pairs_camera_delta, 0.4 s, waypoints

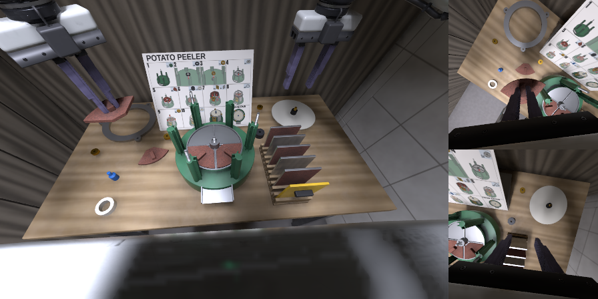R 228 -204 461, 0 56 83, 100 -6 4, 62. L -281 -109 361, 0 56 83, 67 -61 42, 15. Base. Head -3 56. Camera 526, 0 -56 -83

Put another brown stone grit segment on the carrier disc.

R: position x=+0 y=+0 z=+0 | L: position x=+146 y=-33 z=+16 rotation rx=+0.3 ry=-0.3 rz=-0.9 grip=-15 | base forward=+0 left=+0 turn_left=+0.0 | head pan=+0.1 tilt=-0.1
